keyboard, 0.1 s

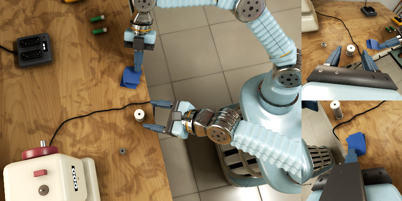R -48 898 366, -10 74 -66, -99 -1 13, 0. L -1 842 189, -81 53 25, 29 0 96, 63. Camera 920, -1 96 27, 100 1 0

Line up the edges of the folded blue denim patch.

-
